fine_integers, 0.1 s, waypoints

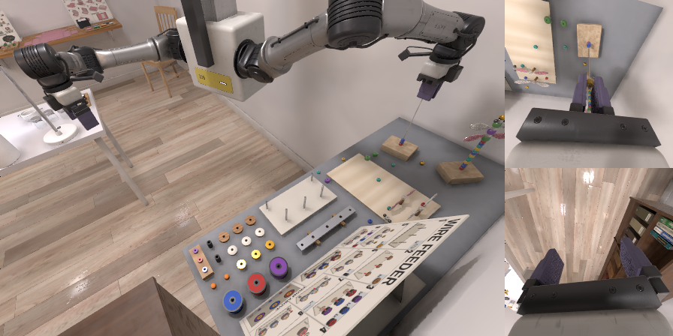R 559 -81 1087, 0 0 -100, 0 100 0, 94. L -122 718 1040, 0 0 -100, -95 32 0, 12. Base. Camera 693 727 1450, -50 -48 -72, -61 79 -10
55925,-8123,108719,5,-31415,1,9400,-12156,71813,103991,18266,-25517,-39,1152,0,0,0

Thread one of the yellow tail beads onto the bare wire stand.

55920,-8130,108711,10,-31412,6,9400,-12157,71815,103415,18273,-25525,-40,874,44,8,8
